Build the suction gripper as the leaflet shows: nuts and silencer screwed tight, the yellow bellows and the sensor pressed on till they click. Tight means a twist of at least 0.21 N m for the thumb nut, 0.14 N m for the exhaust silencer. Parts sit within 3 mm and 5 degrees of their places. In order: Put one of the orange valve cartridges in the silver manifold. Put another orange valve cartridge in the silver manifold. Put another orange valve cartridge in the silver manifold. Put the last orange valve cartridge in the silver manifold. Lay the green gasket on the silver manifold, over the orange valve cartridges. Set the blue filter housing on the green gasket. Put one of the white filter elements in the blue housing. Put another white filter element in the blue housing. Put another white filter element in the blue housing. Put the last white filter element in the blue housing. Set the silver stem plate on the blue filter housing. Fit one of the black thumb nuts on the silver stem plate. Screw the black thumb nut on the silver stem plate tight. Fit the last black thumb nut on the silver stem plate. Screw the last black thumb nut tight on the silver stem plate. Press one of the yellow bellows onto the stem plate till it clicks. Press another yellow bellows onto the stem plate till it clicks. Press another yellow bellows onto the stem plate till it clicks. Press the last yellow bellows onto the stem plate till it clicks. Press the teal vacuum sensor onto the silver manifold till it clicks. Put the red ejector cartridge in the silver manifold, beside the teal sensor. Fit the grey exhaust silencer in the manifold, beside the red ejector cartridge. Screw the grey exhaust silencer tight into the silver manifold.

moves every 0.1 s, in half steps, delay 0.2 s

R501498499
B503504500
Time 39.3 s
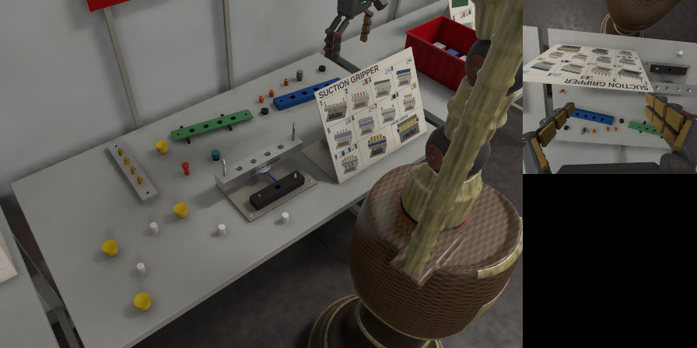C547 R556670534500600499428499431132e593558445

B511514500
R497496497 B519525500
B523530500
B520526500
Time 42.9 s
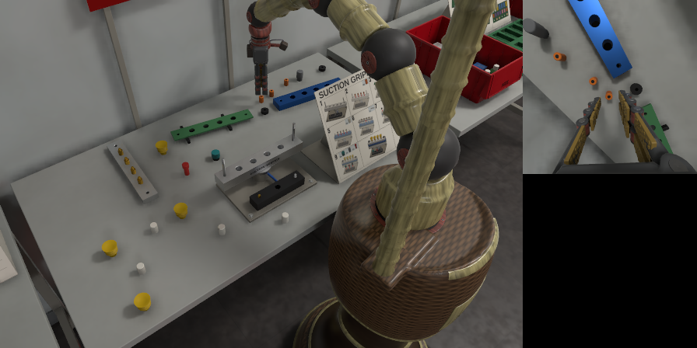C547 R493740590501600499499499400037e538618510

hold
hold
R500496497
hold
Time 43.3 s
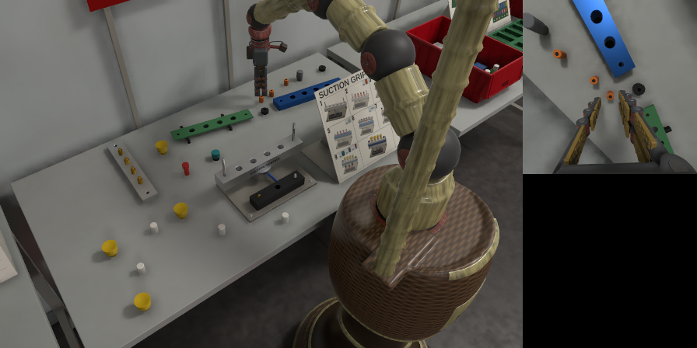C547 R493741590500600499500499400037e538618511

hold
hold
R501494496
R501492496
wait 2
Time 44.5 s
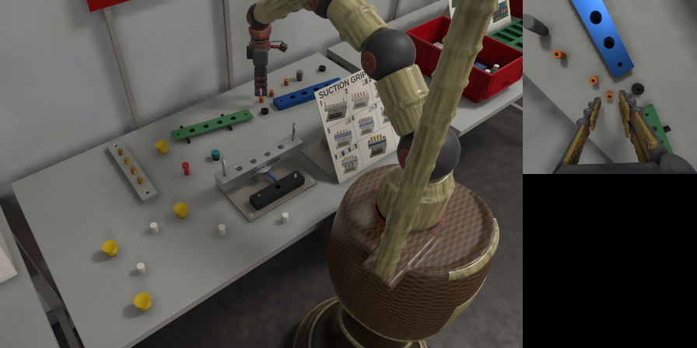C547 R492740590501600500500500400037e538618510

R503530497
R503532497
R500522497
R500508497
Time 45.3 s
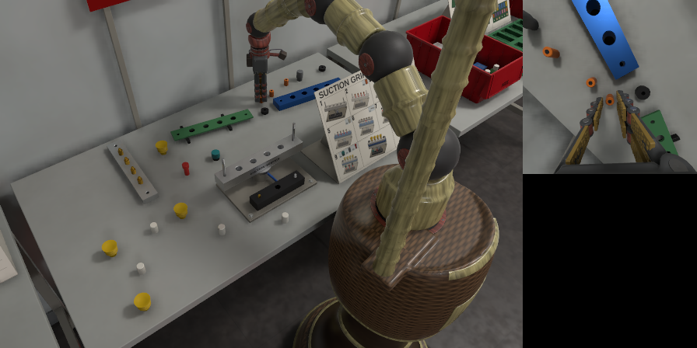C547 R493748590501600500500500400028e537622512

R503496497500500500483
hold
R500496497
hold
hold
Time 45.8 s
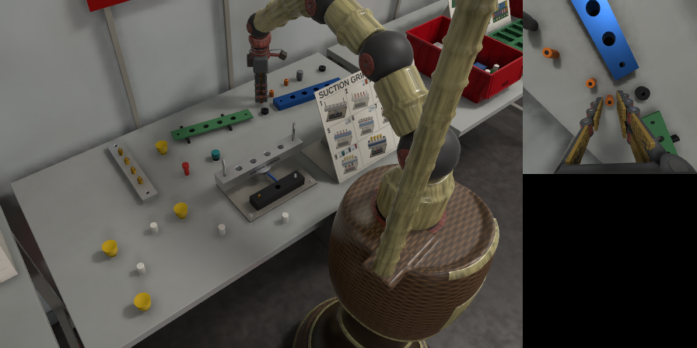C547 R493748590501600500500500400028e537622512

hold
hold
hold
R503496497501500501494
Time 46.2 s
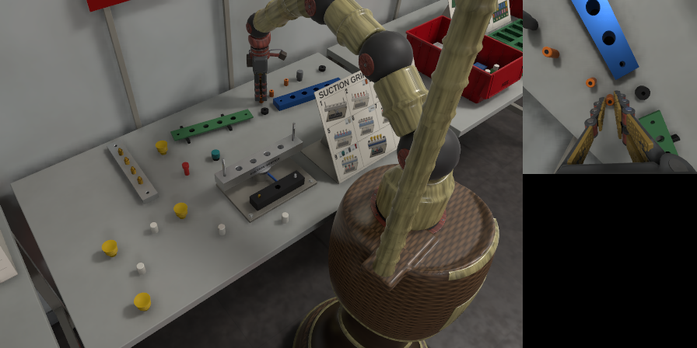C547 R493748590501600500500500400016e537622512

R501492496
R500482494
R498462490
R497448479500498500500
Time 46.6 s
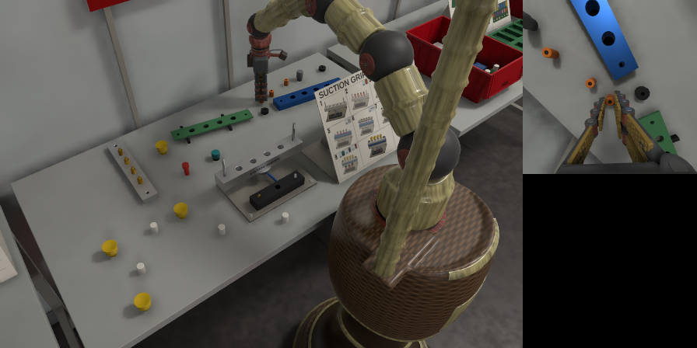C547 R493747589500600500500500400016e537621511

R493444448500492500500
R489452420499488499500
R483460402499484499500
R483470393499482499500
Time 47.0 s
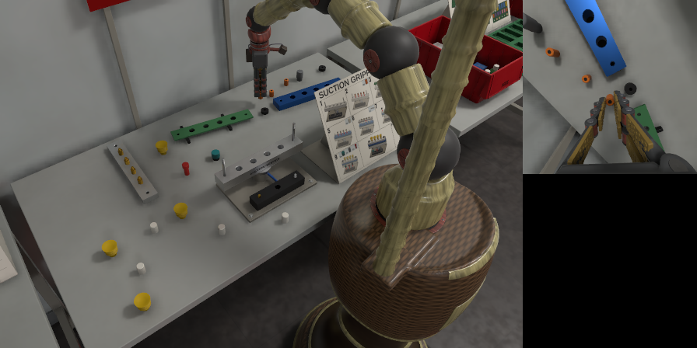C547 R491738580500600501505501400016e538610504

R483474390499482499500
R483474390497482500500
R483474390497482500500
R483474390497484500500
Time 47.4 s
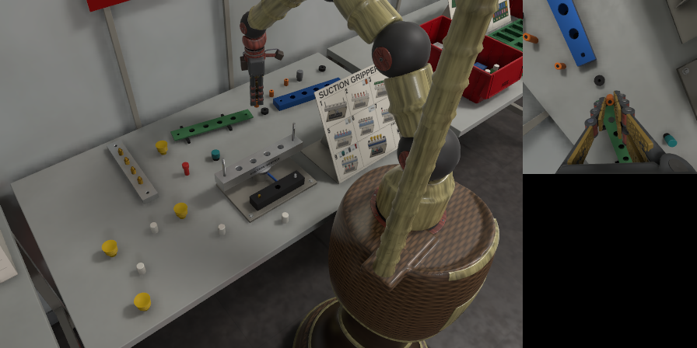C547 R488732558501600501518501402016e537597491

R484474389497484500500
R483474390497482500500
R484474392497482500500
R484474392499482499500
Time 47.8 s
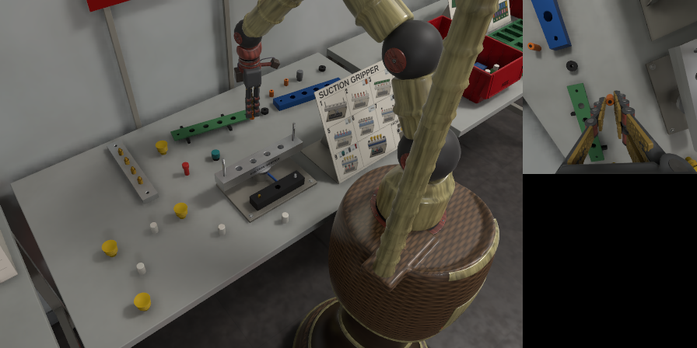C547 R484728536500600501530501404016e537587478

R484474392499482501500
R483474390499482501500
R484474392497482500500
R484474392497482500500
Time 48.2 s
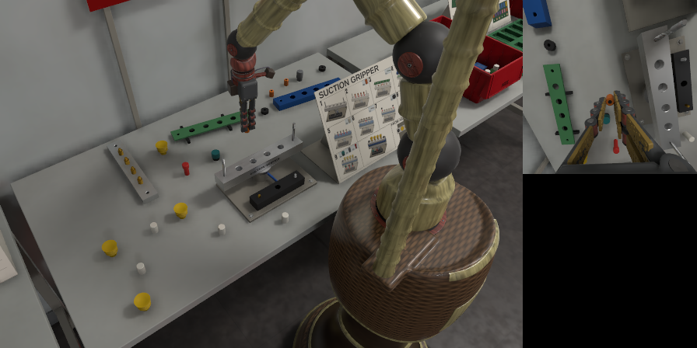C547 R481723513500600501542501409016e538580464

R484478392497482500500
R485482395497484500500
R486490404497486500500
R489498423497488500500
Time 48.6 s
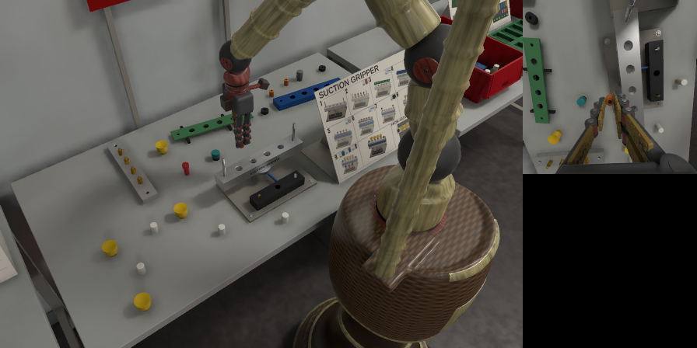C547 R478719491500600501553501415016e540574452

R493508448497490500500
R497510470
R499508486
hold
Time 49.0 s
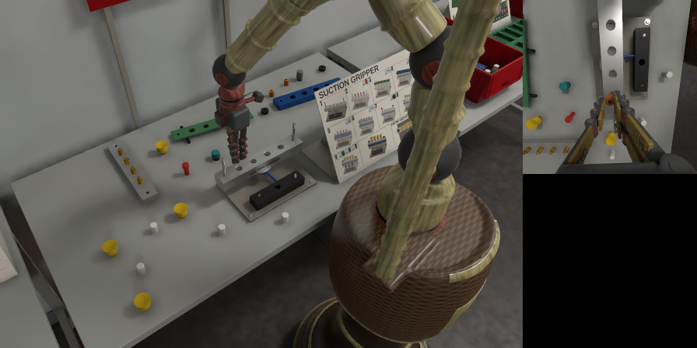C547 R476720479501600500558500419016e539574447

R501498499
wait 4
R504498501
R506498503
hold
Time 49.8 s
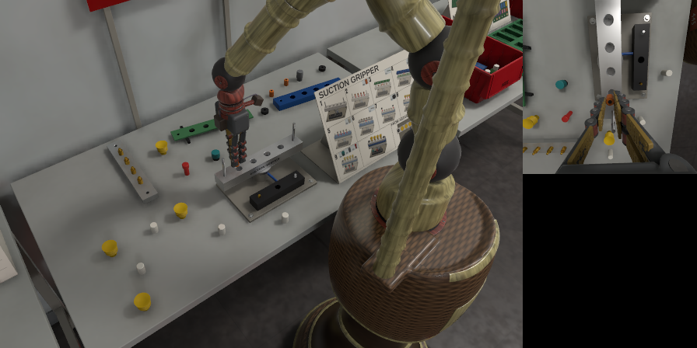C547 R475721478500600500558500419016e539574447

hold
R503496500
hold
hold
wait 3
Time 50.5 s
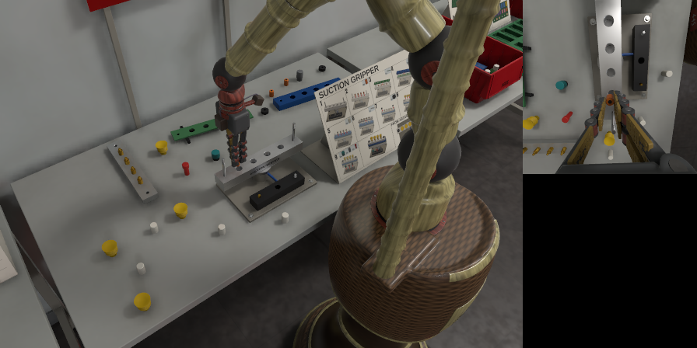C547 R476721478500600500558500419016e539574448

R506500500
R507504498501500499500
R508508497
R508508497
R507508498
R506508500
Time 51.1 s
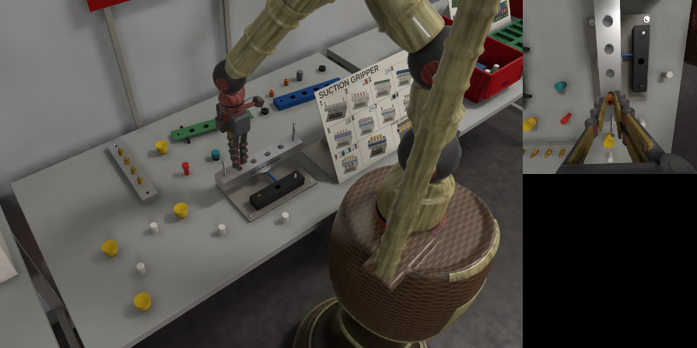C547 R477723478501600501558500419016e538575448

R503508500
R503510500
R503510500
R503512500
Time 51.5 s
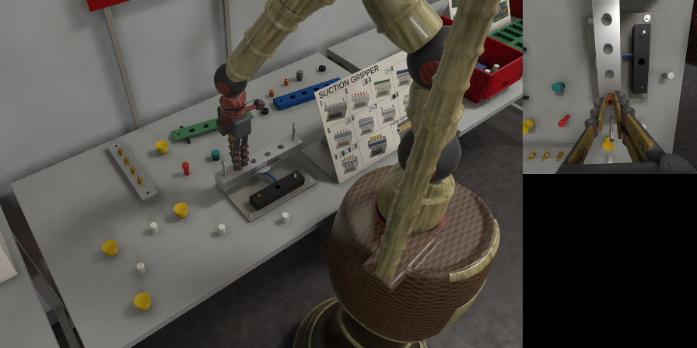C547 R477725478501600500558500419016e537576448

R501510501
R503506500
hold
hold
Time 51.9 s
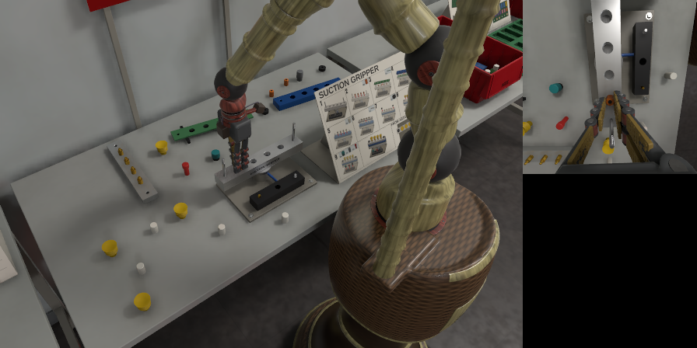C547 R477728478501600500558500419016e536577449

R501498499500498500521
hold
hold
R503498500
hold
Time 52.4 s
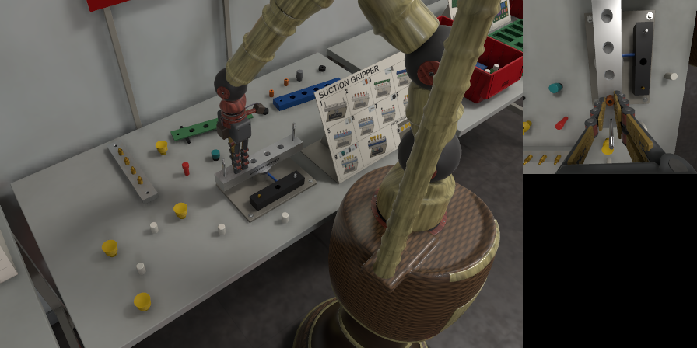C547 R477728478501600501559500419017e535577449

hold
hold
hold
hold
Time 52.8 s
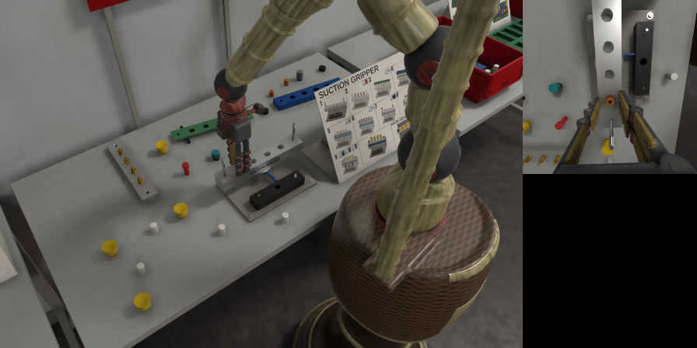C547 R477728478501600501559500419037e535577449

R503494500
R503484503
R503464505
R507452517
R514458542500502500500
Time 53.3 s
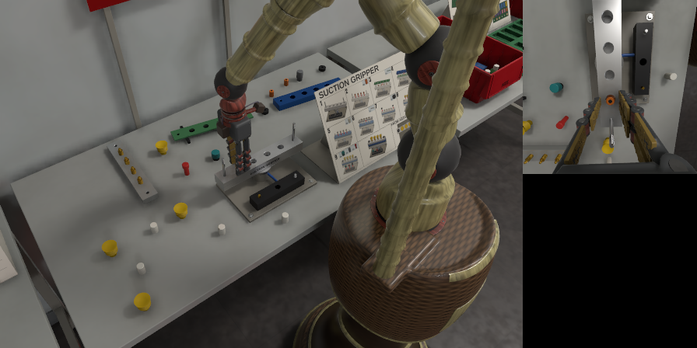C547 R477725479501600501559500419037e537576448

R521474570
R523494594500504500500
R525506606
R528514609
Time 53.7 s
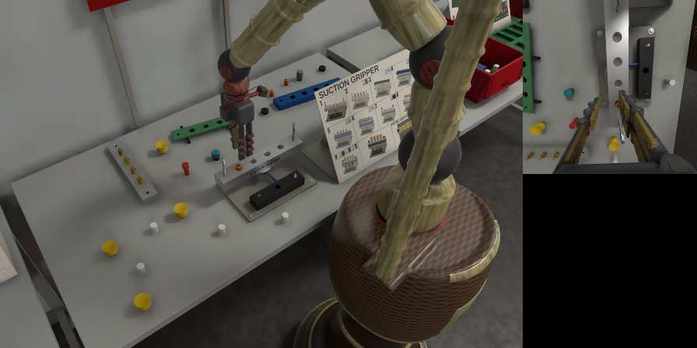C547 R480720491501600500558500418037e541574453

R528514609501502501500
R527514608
R528514609503504500500
R528514609
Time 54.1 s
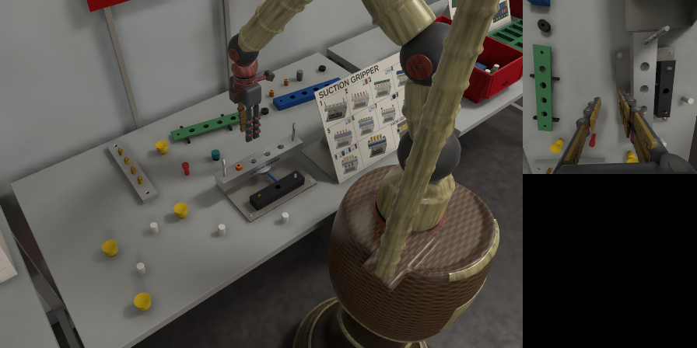C547 R485723514500600499557499418037e540579465

R528516609503504500500
R527514610
R528516609
R527514608500502500500
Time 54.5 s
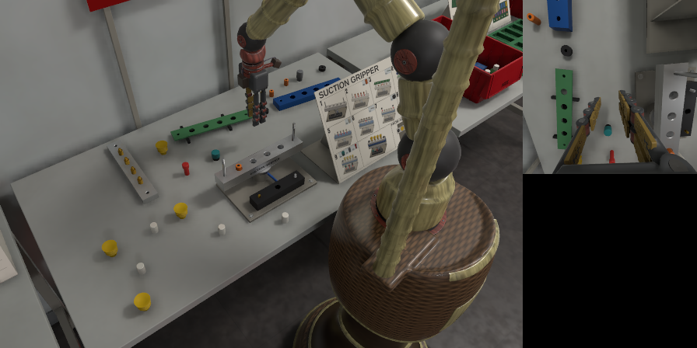C547 R490727536500600500555500416037e540586478

R527514608500504500500
R527514610503504500500
R527516608
R527514608503502500500
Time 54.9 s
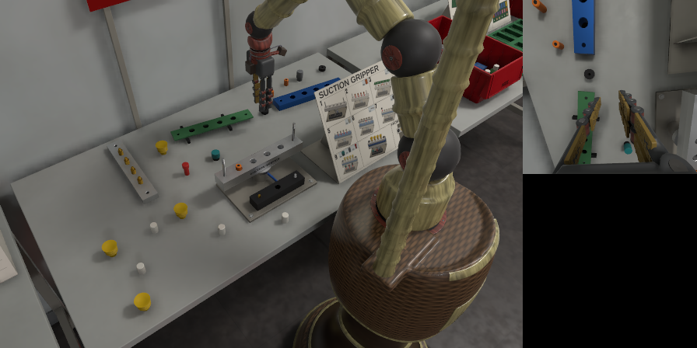C547 R495730559501600499553499415037e541595492

R525516606501504501500
R525516606
R525516601503502500500
R522518589503502500500
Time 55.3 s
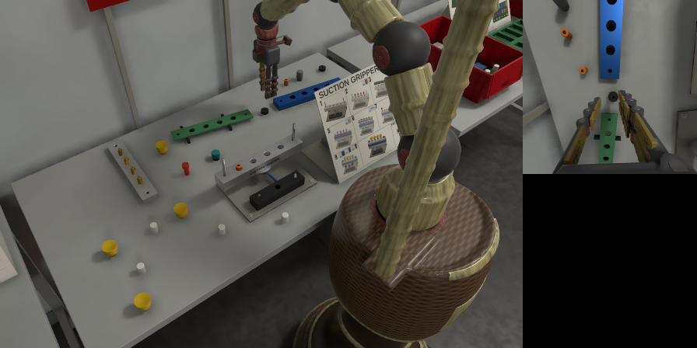C547 R499734582500600499551499414037e542607505

R515522570
R511522545
R505516521
R502508507
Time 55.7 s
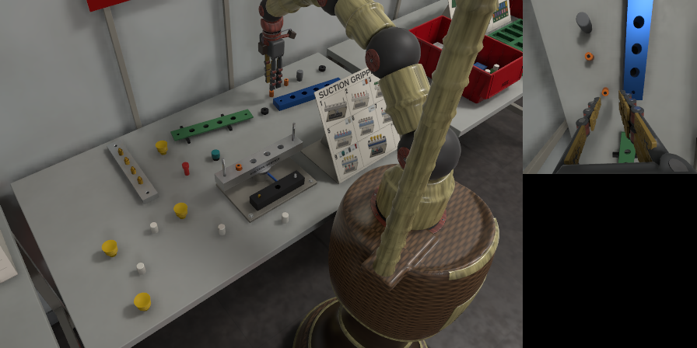C547 R503739598500600499551499414037e544619514

hold
hold
hold
hold
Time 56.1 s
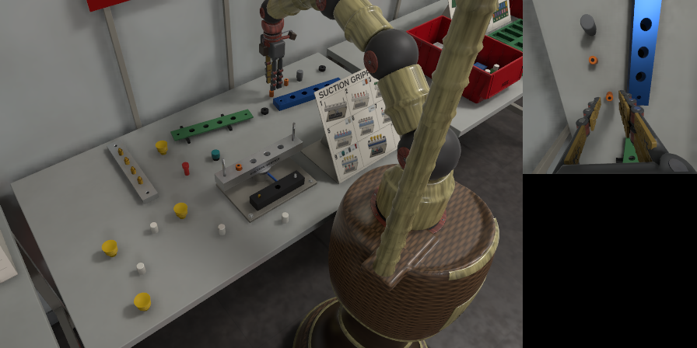C547 R503740599500600500551500414037e544621515

hold
R498496496
hold
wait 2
R498498496500500500491
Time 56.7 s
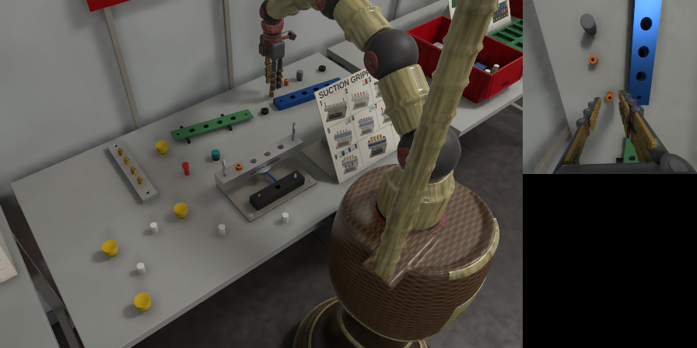C547 R503740599500600500551500414037e543621515

R498504496
R497518495
R496528496
R498530496
R500522497
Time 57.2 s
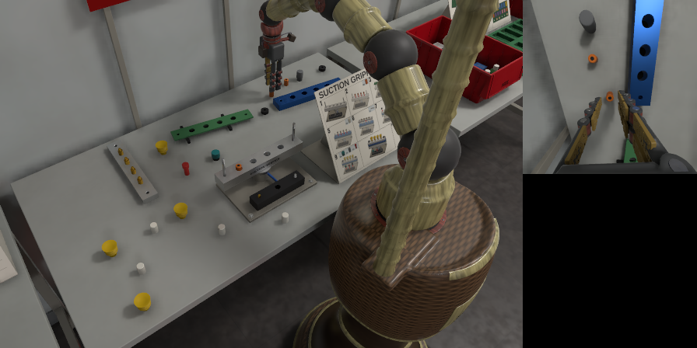C547 R502744599500600499550499414029e543623516

R501512496
R501504496501502501500
hold
hold
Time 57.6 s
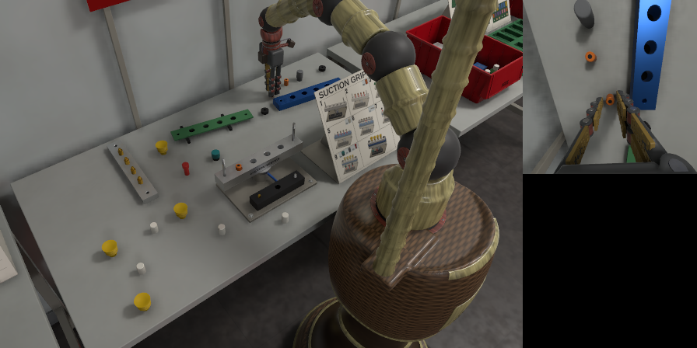C547 R502748599500600500550500413028e542625516

hold
R500498497500500500483
hold
hold
hold
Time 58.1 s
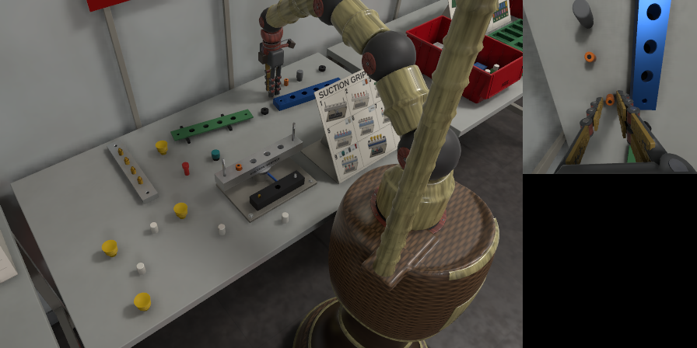C547 R502748599500600500550500413028e542626516

hold
hold
hold
hold
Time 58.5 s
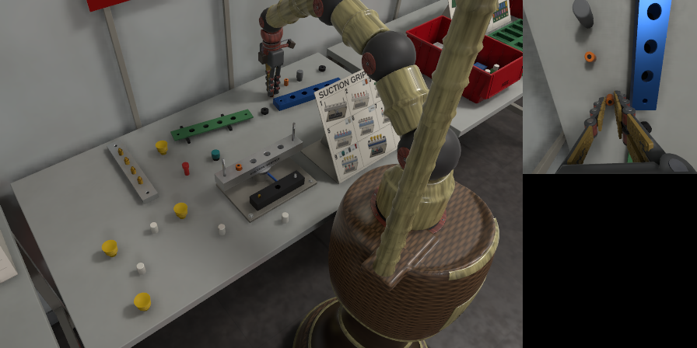C547 R502748599500600500550500413017e542626516

R500494497500500500494
R500490494
R500476492
R498458487
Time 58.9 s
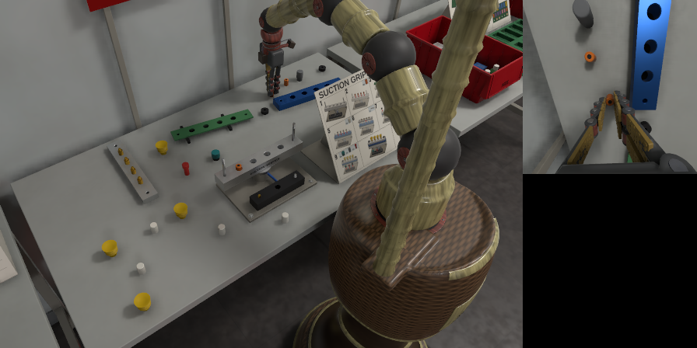C547 R502748599500600500550500413017e543625516

R496444469501498499500
R493444439
R488454411500498500500
R485462397499498499500
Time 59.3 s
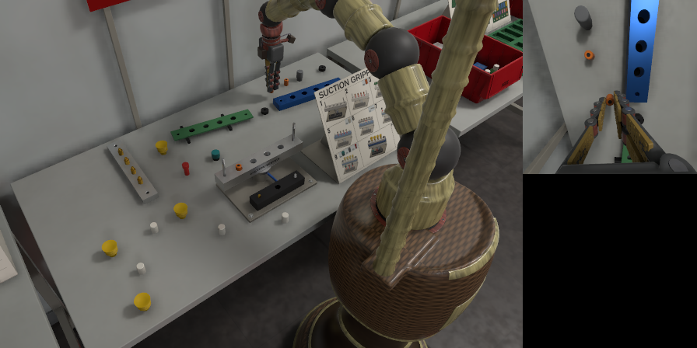C547 R501739592500600501550500414016e543615511

R486470390497496500500
R484474389497496500500
R486474387
R486474387499498499500
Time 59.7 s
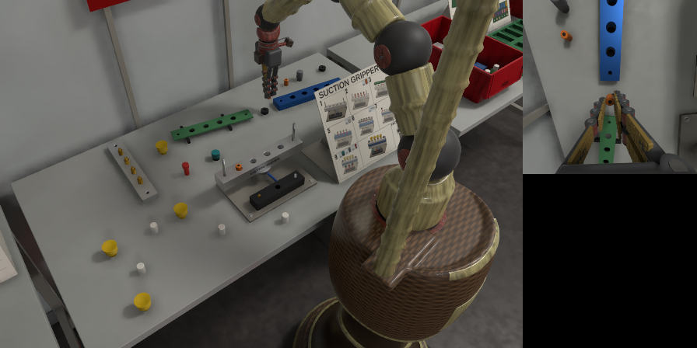C547 R499733571500600501552501415016e543600498

R486474387499496499500
R486474387
R486474387497496500500
R486474387
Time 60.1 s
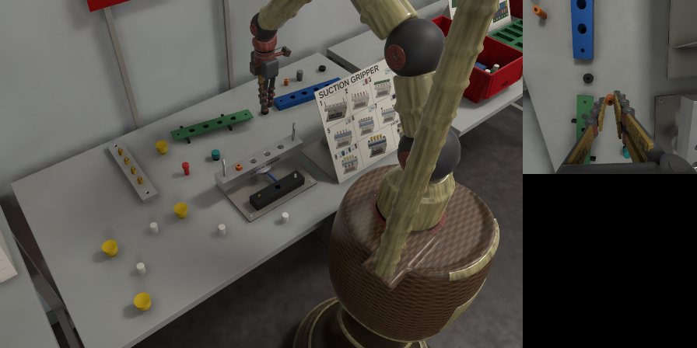C547 R496728548500600501554501416016e543589484

R487474389497496500500
R486474390
R486476390
R484474389497498500500
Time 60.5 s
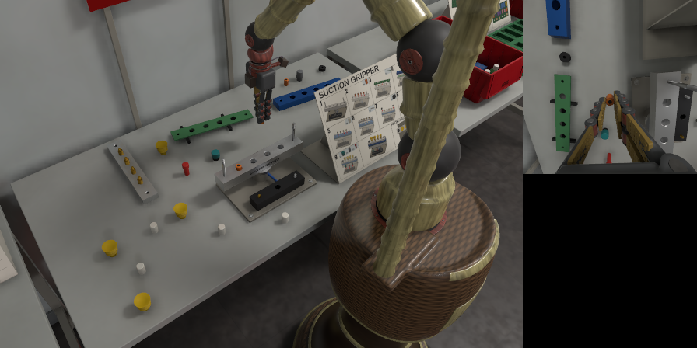C547 R493724525500600501556501417016e544580470

R486476387497496500500
R487478389497496500500
R489488396
R488496409497498500500
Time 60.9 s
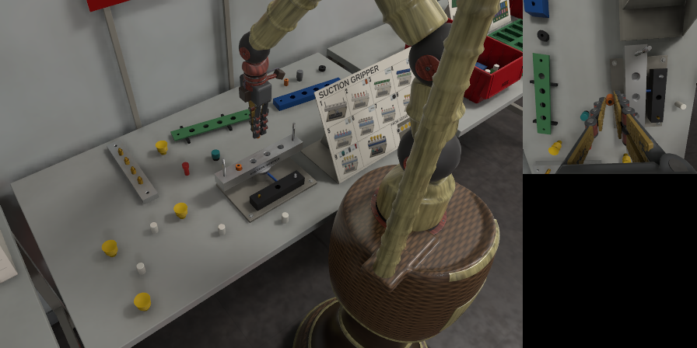C547 R490719502500600501557500418016e546574456

R491506430
R495512455497498500500
R499512477
R501508490
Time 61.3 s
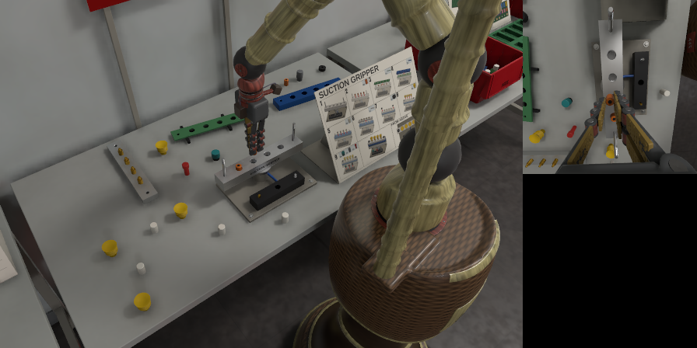C547 R488720487501600500558500419016e546572450

Re489496506
hold
hold
hold
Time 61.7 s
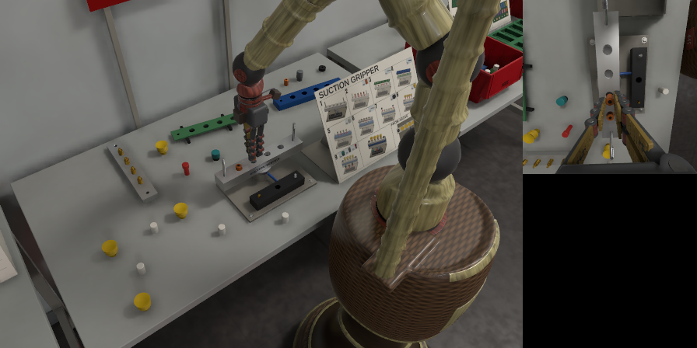C547 R488722485501600499559499419016e545572450

hold
hold
R504498501
R506498503
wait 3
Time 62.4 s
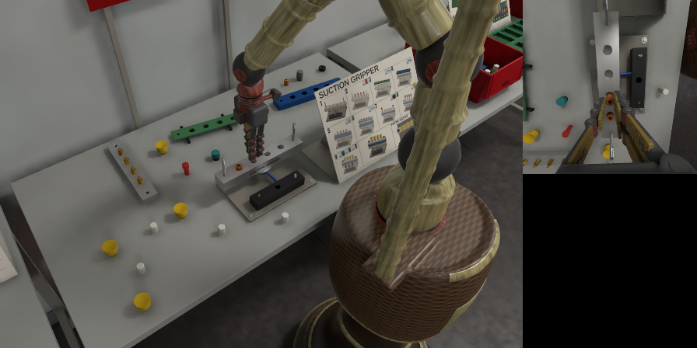C547 R488722486501600499559499419016e545572450

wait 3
R503498500
R500502500501500501500
R500506500
R501508499
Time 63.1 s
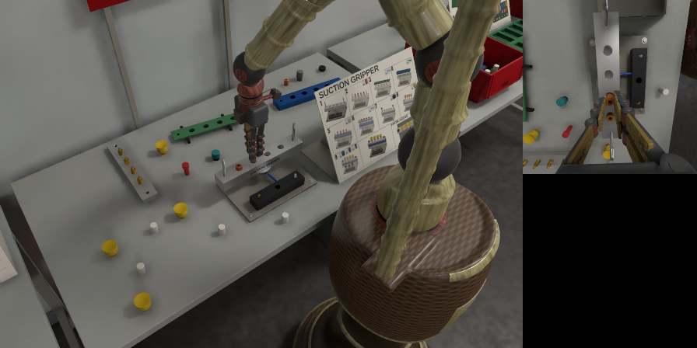C547 R488722486501600500559500419016e545573450

R503506500
R503506500
R503506500
R503508500
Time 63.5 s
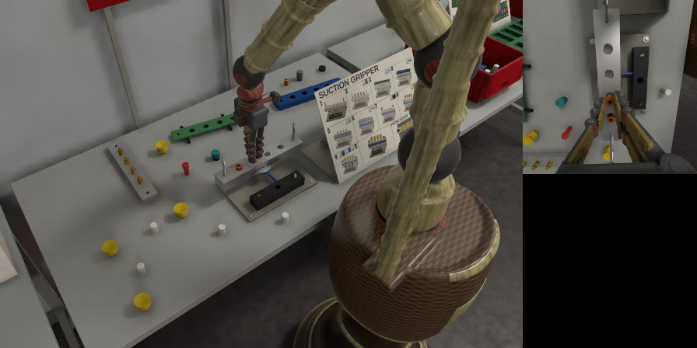C547 R487724486500600500559500419016e543574451

R503506500
R503506500
R503506500
R504508498
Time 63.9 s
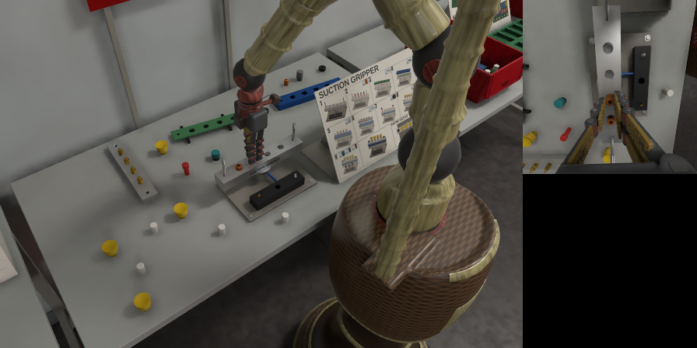C547 R487726486500600500559500419016e542575452

R504506498
hold
hold
R501498501499500501520
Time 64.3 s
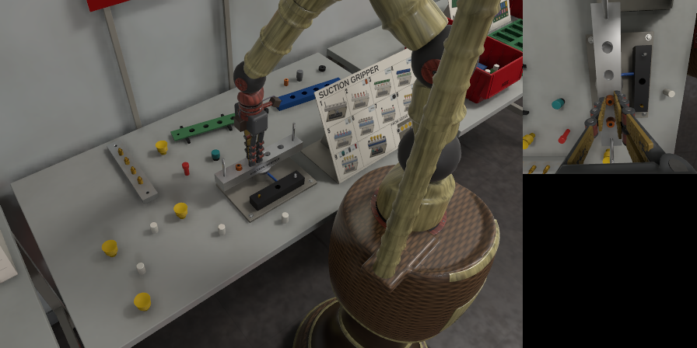C547 R488728486500600500559500419016e541575452

hold
hold
hold
hold
R504496498
